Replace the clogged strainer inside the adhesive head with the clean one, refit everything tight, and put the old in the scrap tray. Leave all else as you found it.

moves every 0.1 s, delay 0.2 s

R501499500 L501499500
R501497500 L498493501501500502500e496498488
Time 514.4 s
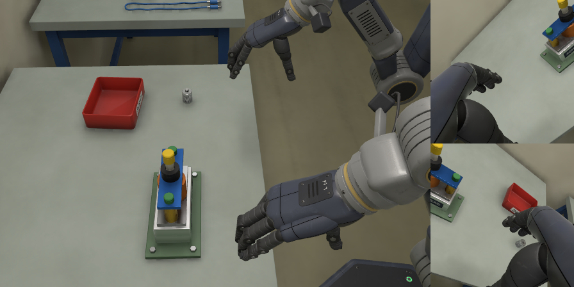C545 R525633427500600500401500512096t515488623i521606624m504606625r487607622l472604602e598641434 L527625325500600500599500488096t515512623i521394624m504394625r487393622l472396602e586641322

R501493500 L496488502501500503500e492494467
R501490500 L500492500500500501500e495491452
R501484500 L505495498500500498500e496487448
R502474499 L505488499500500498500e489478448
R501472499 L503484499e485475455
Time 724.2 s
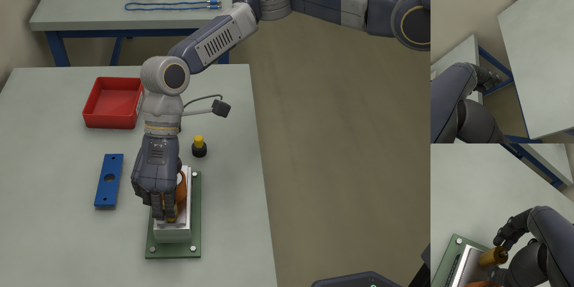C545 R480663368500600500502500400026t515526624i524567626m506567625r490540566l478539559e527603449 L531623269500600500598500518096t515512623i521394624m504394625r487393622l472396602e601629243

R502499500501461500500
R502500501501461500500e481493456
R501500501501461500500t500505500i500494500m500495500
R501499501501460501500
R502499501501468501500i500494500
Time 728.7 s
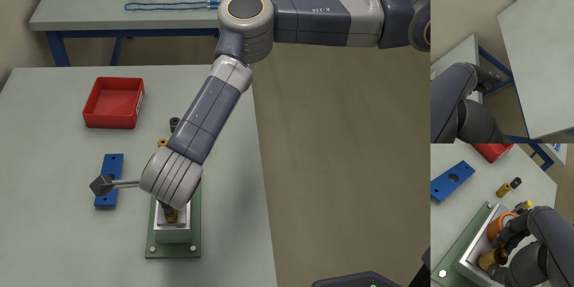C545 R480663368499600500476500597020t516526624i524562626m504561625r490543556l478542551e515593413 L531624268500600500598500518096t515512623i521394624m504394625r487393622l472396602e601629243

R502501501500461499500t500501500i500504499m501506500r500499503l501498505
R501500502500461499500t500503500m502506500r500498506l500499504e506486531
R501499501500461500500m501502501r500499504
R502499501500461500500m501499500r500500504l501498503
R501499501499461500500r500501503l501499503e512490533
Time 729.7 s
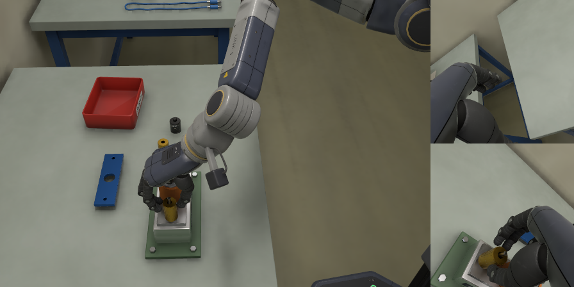C545 R480663368500600501402500480027t516526624i523568625m507567625r490541565l479539559e525581446 L531624268500600500598500518096t515512623i521394624m504394625r487393622l472396602e601629243

R500499500499470500500e505479501
R500498500499476500500
R499498500499478500500
R500499500500477500500e504529515
R501500500500475500500e506549519
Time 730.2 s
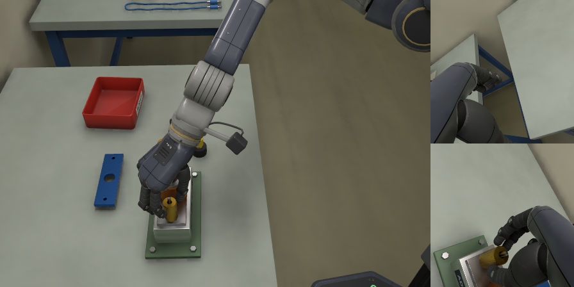C545 R480663368500600500430500428027t516526624i523568625m507567625r490540566l479539559e528574449 L531624268500600500598500518096t515512623i521394624m504394625r487393622l472396602e601629243

R501500501500474500500e506556513
R501499501500471500500
R501499500500465500500
R501500499500461501500
R502500500500460501500
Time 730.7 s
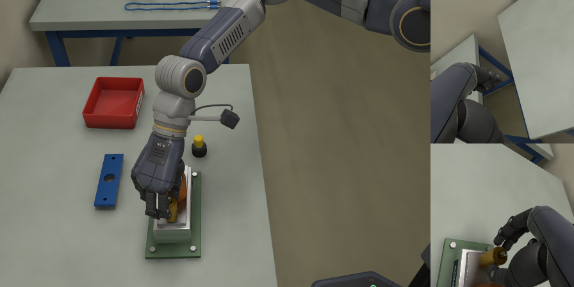C545 R480663368500600500474500403027t516526624i523568625m507567625r490540566l479539559e529599453 L531623269500600500598500518096t515512623i521394624m504394625r487393622l472396602e601629243

R502499500500460500500e482506468
R501499500500461500500
R501499500500461500500
R502500501501460500500e483495456
R502500501501461501500t499505500i500496500m500496500
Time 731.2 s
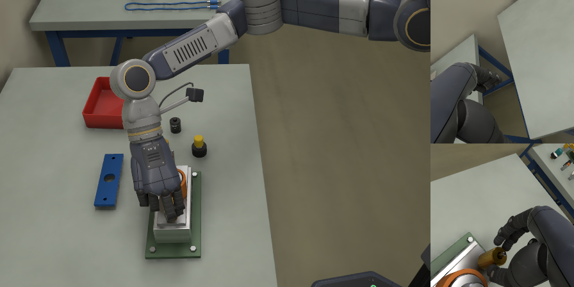C545 R480663368500600499541500409027t516526624i523568625m507567625r490540566l479539559e523603440 L531623268500600500598500518096t515512623i521394624m504394625r487393622l472396602e601629243

R501499501501461501500
R501498501501472500500t499500500i500496500m500496500
R501499500501489500500i500495500m500496500
Rm500496500
Ri501500500m500496501
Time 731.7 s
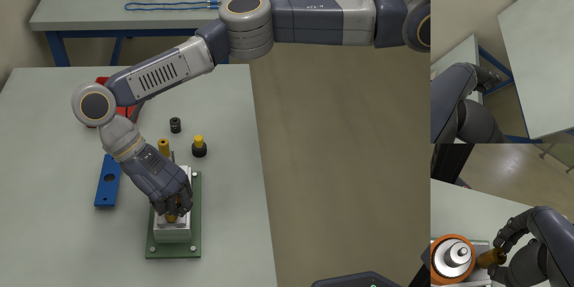C545 R480663367501600499590499457022t515527625i523564625m507563625r490540566l479539559e516601417 L531624268500600500598500518096t515512623i521394624m504394625r487393622l472396602e601629243

Ri500501500m500496501
Rt501507499i500496499m500498499
Rt502517495i499491497m499494496r500501498l500500498
Rt502518495i499490497m499493496r500500497l501500497
Rt502519494i498490497m499492496
Rt502519494i498490497m500491496r500500497l501501497
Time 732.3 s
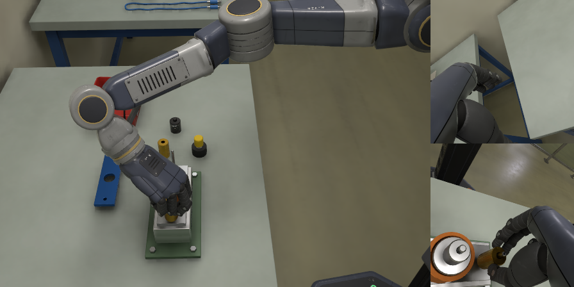C545 R480663367500600500590500457017t515529624i524561625m506560625r490541565l479539558e516601417 L531624268500600500598500518096t515512623i521394624m504394625r487393622l472396602e601629243

R502500502r500500497
Rl500500498
Rr500500497l500500498
Rt502521493i498488496m499490496l500500498
R501500502500505500500t503525491i497486495m499488495r500501497l500501498e501499504
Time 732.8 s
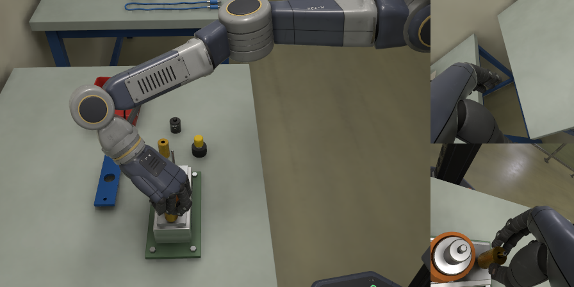C545 R480663367500600500590500457017t515529624i524561625m507560625r490540560l479540554e516601417 L531624268500600500598500518096t515512623i521394624m504394625r487393622l472396602e601629243

R501500502500526500500t503527490m499488494l500501498e505501529
R500500502500546501500
R500500502499554501500r499501499l500501499e521509560
R500500502499556500500
R500500502499554500500e524498547
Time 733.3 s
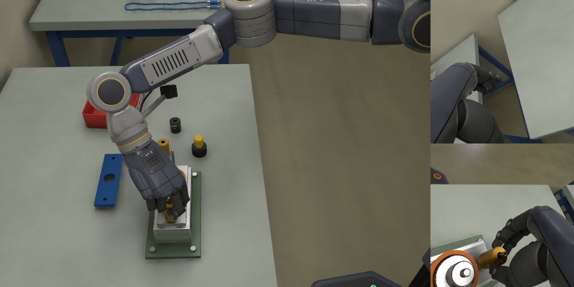C545 R480663368499600501552501414016t514530624i524561625m506560625r490541557l478541552e521603437 L531623268500600500598500518096t515512623i521394624m504394625r487393622l472396602e601629243

R500500501499551500500t505526490r500501499
R501500501499543500500e513475525
R501500501499536501500
R501500501500533501500e500458502
R501501501500530500500e494443488
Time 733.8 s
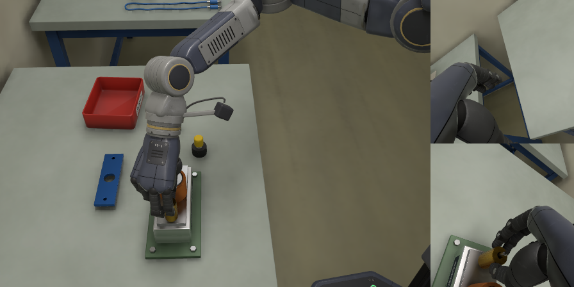C545 R480663368500600500467500406016t514530624i524561625m506560625r490542556l478541551e530593455 L531623268500600500598500518096t515512623i521394624m504394625r487393622l472396602e601629243

R501501501500525500500e491443476
R501500501500521500500
R501500501500520500500
R501500501500520500500
R501501501500521500500t504523492m499490496r500501499
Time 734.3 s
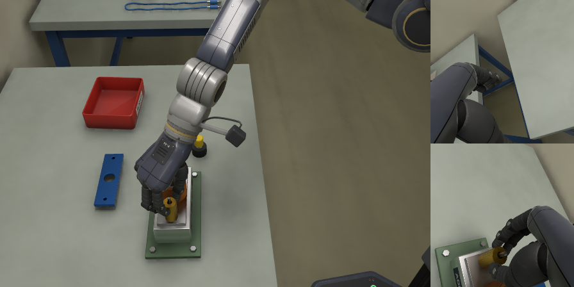C545 R480663368500600500427500431016t514530624i524561625m506560625r490542556l478541551e527568445 L531624268500600500598500518096t515512623i521394624m504394625r487393622l472396602e601629243

R501501501501529500500t504526490i497485494m499488495e493512495
R501500501500538500500
R500500501500544500500e485515478
R500500501500550500500m500489495
R500500501500554500500e481515456
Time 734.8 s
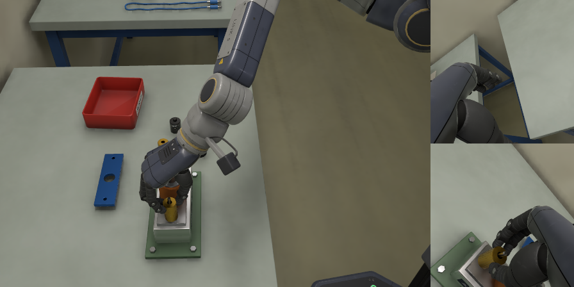C545 R480663368500600499401500486016t515529624i523561625m505559625r490543556l478541551e523573439 L531623268500600500598500518096t515512623i521394624m504394625r487393622l472396602e601629243

R501500501501556500500
R501500501501556500500e487517455
R501500501500556500500
R501500501500556499500e494521462
R501500501500556499500
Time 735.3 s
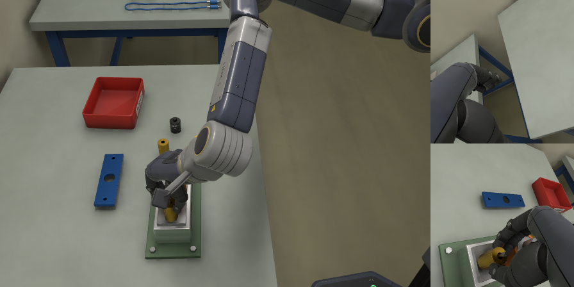C545 R480663368499600499439500579016t514529624i523560625m506559625r490543556l478541551e516582417 L532624268500600500598500518096t515512623i521394624m504394625r487393622l472396602e601629243

R501500501500546499500t502517495i499491497m500494498
R501500501500523499500t501503500i500499500m500499500
R501500501500499500500t501499500i500501500m500501500
R501500501499478500500t501498500i500503500m500502499e500490510
R500500501499465499500t501497500i500504500m500503500
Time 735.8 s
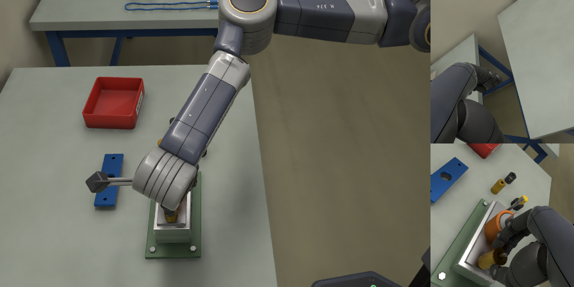C545 R480663368499600501493499600019t513527624i523561625m506560625r490543556l478541551e515589407 L531624268500600500598500518096t515512623i521394624m504394625r487393622l472396602e601629243

R500500501500461499500m500504500e502484522
R500501501500461499500t500498500m500504501
R501501501500461500500t500500499m500503501
R501500501499461500500m500503501e506485529
R501499501499461500500t500501500i500501500m500503500r500498502l500499502
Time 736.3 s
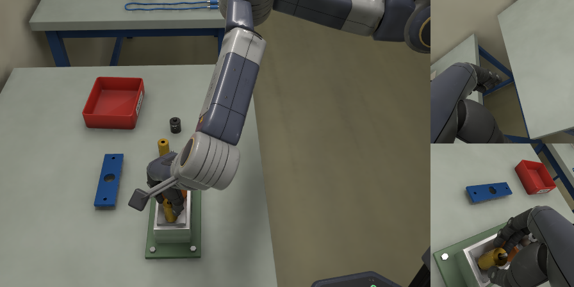C545 R480663368500600500429499570025t514524624i523565625m505564625r490543556l478541551e516582419 L531624268500600500598500518096t515512623i521394624m504394625r487393622l472396602e601629243

R501499501500461500500t501501501r500498504e509489529
R501499501500461500500
R501499500500461500500i500501500m501501500r500499503l501498503e513490532
R501499500499462500500l501498503
R500499500499462500500r500500502l501499505e513490523
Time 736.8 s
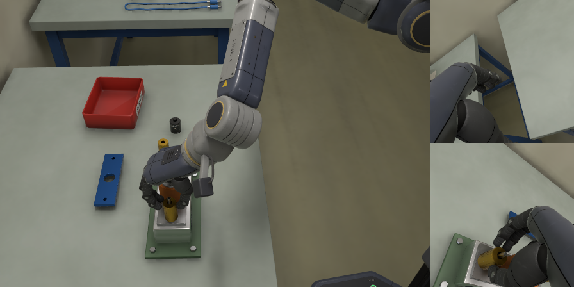C545 R480663368500600501400500501026t515525625i523566625m506567625r490541560l478540554e521574436 L531624268500600500598500518096t515512623i521394624m504394625r487393622l472396602e601629243

R501500501500461500500t500501500r500500502l500501503
R501500501500464499500i501500500r500500502l500501503
R500499501499472499500r500500502l500500502
R499498500499478500500r500500502e504500507
R499499500499480501500r500500502
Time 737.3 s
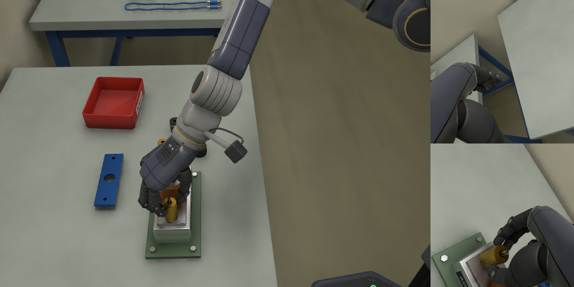C545 R480663368501600501422501438026t515526625i524567625m506567625r490541563l478539559e527567444 L531623268500600500598500518096t515512623i521394624m504394625r487393622l472396602e601629243

R500500500499478500500r500500502e505535523
R501499500500476500500r500500502e507554527
R501499501500475500500e507561520
R501499501500471500500 Le501498499
R501500500500466500500e498541494
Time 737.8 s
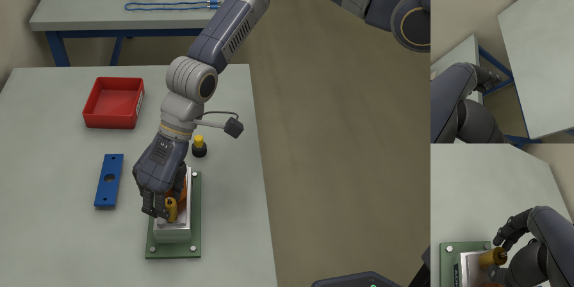C545 R479663368500600500454500411026t515526625i524567625m506567625r490541566l479539559e530588454 L531623268500600500598500518096t515512623i521394624m504394625r487393622l472396602e601629243

R502500499500462501500
R502500500500460501500
R501499500500460500500e482507469
R501500500500460500500
R501499500500461501500
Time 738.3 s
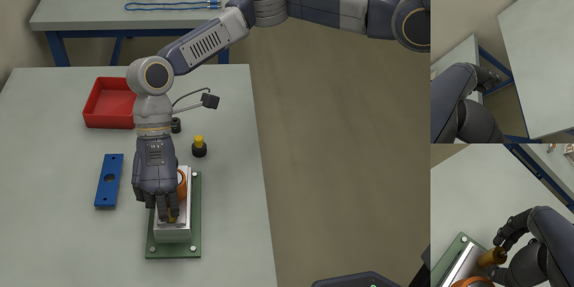C545 R480663368500600500524499403026t515526625i524567625m506567625r490541566l479539559e525603445 L531623268500600500598500518096t515512623i521394624m504394625r487393622l472396602e601628242

R502499501501461501500e482494458
R502499501501460500500t500506500i500495500m500495500
R501499500501461500500
R501499500501469500500t500503500i500495500m500495500
Rt500500499i500499500m500495500
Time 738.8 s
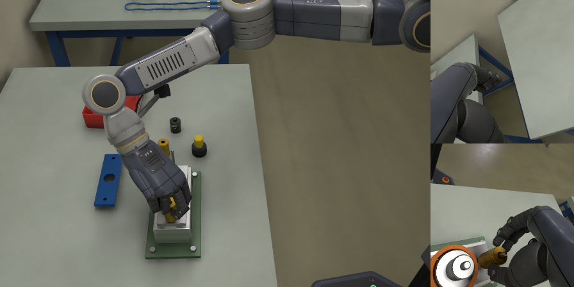C545 R480663368500600499580499440022t515528625i524565625m506565625r490541566l479539559e518601427 L531623268500600500598500518096t515512623i521394624m504394625r487393622l472396602e601628242

Rm500495500
Rt500504499i499498499m500500499
R501500502t501514497i499493498m500496498r500500499l500500499
Rt502523494i498490497m499492496r500500497l501500497
Rt502523493i498489497m499490496
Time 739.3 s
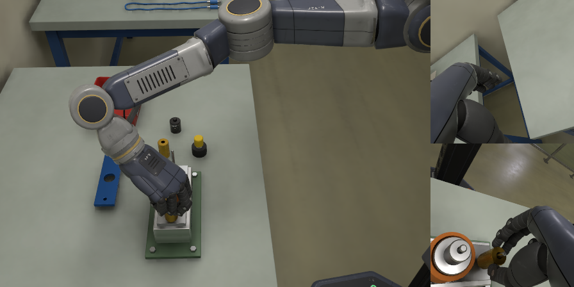C545 R480663368500600500590500457019t515529624i524563625m507562625r490541566l479539559e516600417 L532623268500600500598500518096t515512623i521394624m504394625r487393622l472396602e601628242

R502500501500511501500r500500497
R502500501500533501500i498488496m500490495r500500497l501501497e507503539
R501500501499549500500t503524492m500489495
R501500501499554500500t503525491i498487496r500500497e521506557
R501500501499554500500t504528489i498486495m499488494r500500497l500500498
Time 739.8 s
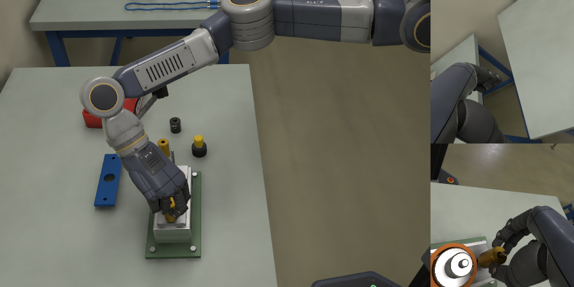C545 R480663368500600501563501423016t514530625i524562625m506561625r490540561l479540555e519602432 L531624268500600500598500518096t515512623i521394624m504394625r487393622l472396602e601628243

R501500501500553500500t504529488m499487494l500500498e524496544
R501500501500549501500r500501497l500500498e518482533
R501500500499540501500t505528489l500501498e511473521
R501500500499533500500
R500500500500530500500e500464501
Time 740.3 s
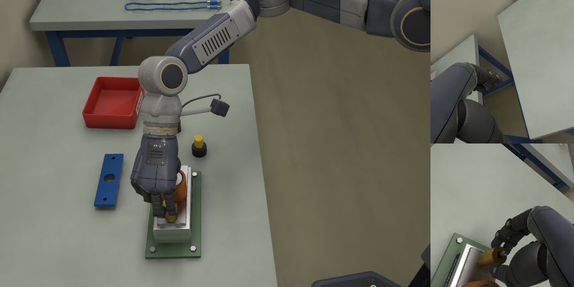C545 R480663368500600500475500403015t514531624i525561625m506561625r491541557l479540552e530595454 L531623268500600500598500518096t515512623i521394624m504394625r487393622l472396602e601629242

R501500500500528501500r499501499l500501500
R501500500500525501500
R501500500500523500500e493464481
R501500501500523500500
R501500500500523500500e495492490
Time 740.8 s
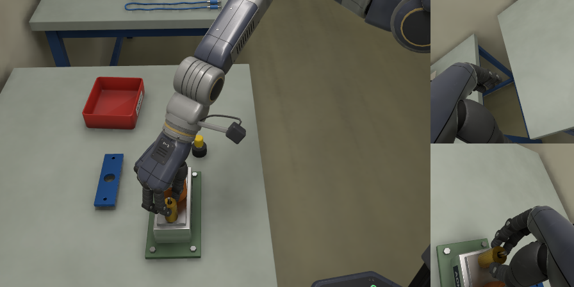C545 R480663368500600500431500428015t514531624i525561625m506561625r490542556l478542551e528575450 L531623268500600500598500518096t515512623i521394624m504394625r487393622l472396602e601628242

R501500501500528499500
R500500501500535500500e490515489
R500500501500541501500t506528489i496486495r500501499
R500500500500547500500e482516469
R500500501500553500500e480513458
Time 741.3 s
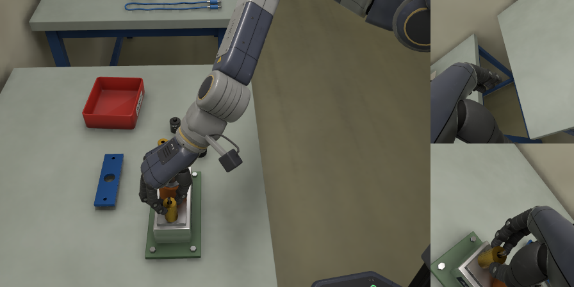C545 R480663368500600500402500479015t514530624i525561625m506560625r490542556l478542551e524577443 L532623268500600500598500518096t515512623i521394624m504394625r487393622l472396602e601628243

R500500501500556500500
R499500501500556500500e485517454
R500500501500556500500
R500500501501556499500e492521456
R500500501500556499500
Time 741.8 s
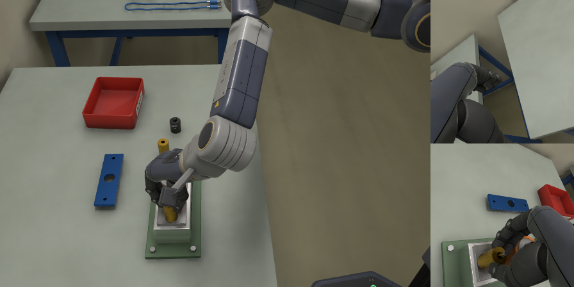C545 R480663368499600499432500573016t515530624i524561625m506560625r490543556l478542551e516586421 L532623268500600500598500518096t515512623i521394624m504394625r487393622l472396602e601628242

R500500501500554500500t505524492i498489496m500491496e499517466
R501500502500534499500t502509498i499496499m500496499
R500500502500509499500t501499500i500501500m500500499
R500500502500486499500t501498500i500502500m500501500
R500500502499469499500t501497500i500503500m500503500
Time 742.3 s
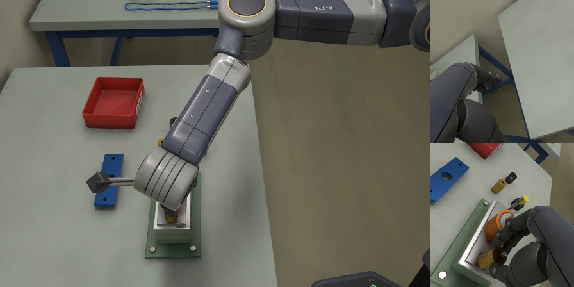C545 R480663368499600500496499600018t514529625i524562626m506561625r490543556l478542551e515593407 L531624268500600500598500518096t515512623i521394624m504394625r487393622l472396602e602628243

R501500502499462499500t501496500i500504500m500504500e500488523
R501500502500460499500i500504500m500506500r500499502l500499503
R501501501500460500500t500499500m500506501r500498506e503487525
R501500501500461500500t500501500m501505501r500499505l501498506
R501499501500462500500t500502500m501501500r500499503e507487530
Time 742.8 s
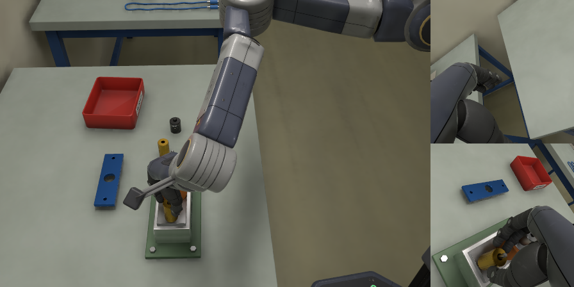C545 R479663368500600500439500579027t515524625i524566625m506566625r490542557l478541552e515588417 L531624268500600500598500518096t515512623i521394624m504394625r487393622l472396602e602628243

R501499501499462500500m500499500r500498503l500500503
R501499501500461499500r500498503l500500502e511490532
R501500501500461500500r500499503l500500502e513487532
R501500501499461500500
R501499501499461500500r500501502e515492528
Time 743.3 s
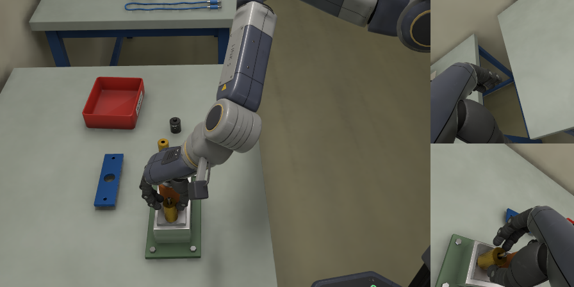C545 R480663368500600501400500508027t515526625i524567625m506567625r490539564l478540558e521579437 L531623268500600500598500518096t515512623i521394624m504394625r487393622l472396602e601628243

R500499501499462500500
R501500500500463499500e510485512
R500499500500468500500e506478501
R499498500499476500500
R499498500499480500500
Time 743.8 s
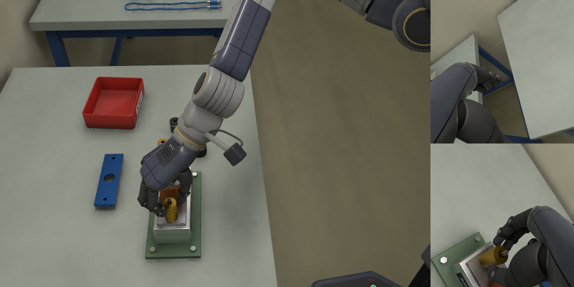C545 R480663368500600501420501440026t515526625i524567625m506567625r490540566l478540559e527571446 L531623268500600500598500518096t515512623i521394624m504394625r487393622l472396602e601628243

R500499501499480500500e503519513
R500500501500477500500e506547525
R501500501500475500500e507560523
R501499501499473500500e507560513
R501499500500468500500
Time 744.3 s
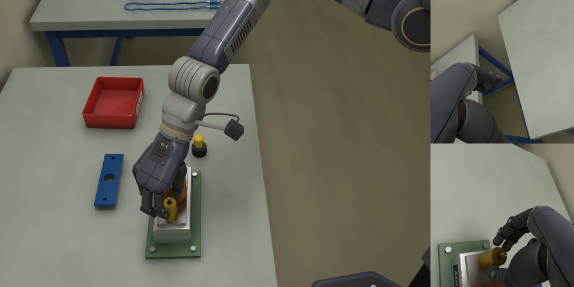C545 R479663368500600500451500413026t515526625i524567625m506567625r490540566l478540559e529586454 L531623268500600500598500518096t515512623i521394624m504394625r487393622l472396602e601628243

R502500500500463500500
R502500499500461501500
R501500500500460501500
R501499500500460500500
R502499500501461500500e480497462
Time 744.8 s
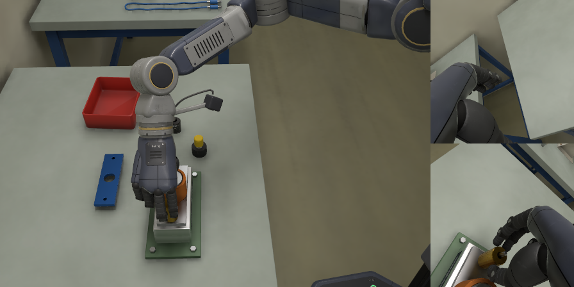C545 R480663368500600500510500401026t515526625i524567625m506567625r490540566l479540559e528602450 L531623268500600500598500518096t515512623i521394624m504394625r487393622l472396602e601628243

R502499500501461501500
R501499501500460501500t500505500i500496500m500496500
R501499501500460500500t500506500i500495500m500495500e485491451
R501499501501464500500t500506500i500495500m500495500
R501499500501479500500t500500499i500494500m500495500
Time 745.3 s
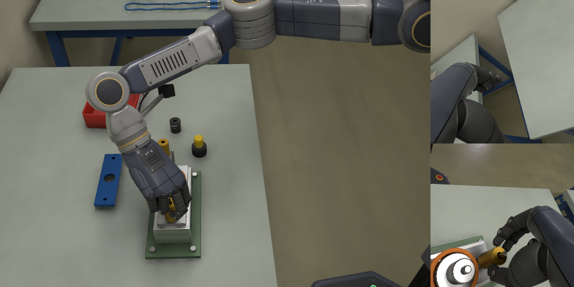C545 R480663368500600499581499441021t515528625i524564626m506564626r490540566l478540559e517601424 L531623268500600500598500518096t515512623i521394624m504394625r487393622l472396602e601628242

Ri500499500m500497500
R502500501501500501500t500514496i499495498m500496498r500500499
R501500502t502525493i498491497m500493496r500500497l500500497
Rt502525493i498490497m500493496l501500497
Rt503524492i498489497m500491496r500500497
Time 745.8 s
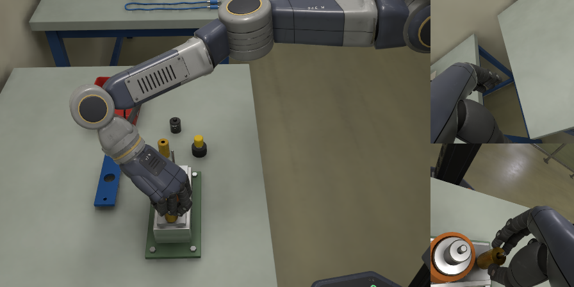C545 R480663368500600500590500457018t515529624i524562625m506561625r490540565l478540559e516600418 L531623268500600500598500518096t515512623i521394624m504394625r487393622l472396602e601628242

R502499501500504500500t503527490i497486495m499488495r500500497l501501498
R502500501500523500500t504529489m499487494l501500498
R501500501500544501500r500500497l500500498e513507551
R501500501499554501500t504529488i498486494r500500497l500500498
R501500501499555500500e524505555
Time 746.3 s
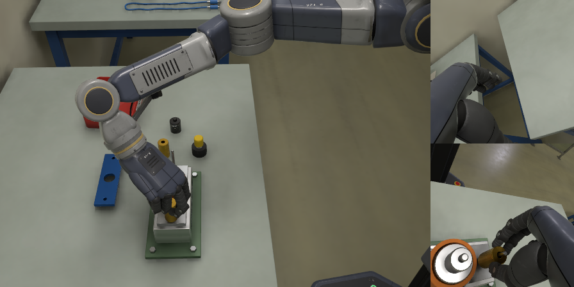C545 R480663368499600501570501428016t515531625i524562626m505561625r490540560l479540555e519602430 L531624268500600500598500518096t515512623i521394624m504394625r487393622l472396602e601629242

R501500500499553500500r500501498l500501498
R501500500500551500500e521492537
R501499500499544500500e513477525
R501499500499535500500i497486495r500501499l500501499
R500500500500531500500e501469505
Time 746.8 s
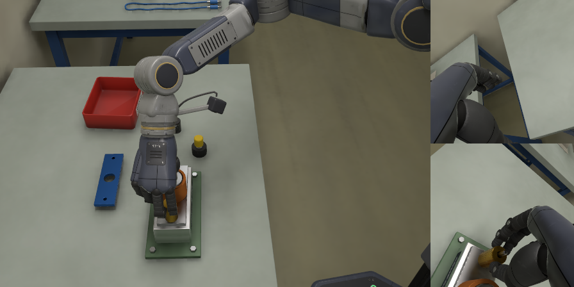C545 R480663368500600500480500402015t514531624i525562625m505561625r490541558l479541552e530598454 L531623269500600500598500518096t515512623i521394624m504394625r487393622l472396602e601628243

R500500500500529501500
R500500500500527501500t505529489r499501499l500500499
R500500500500525500500e493464485
R500500500500524500500
R500500500500524500500
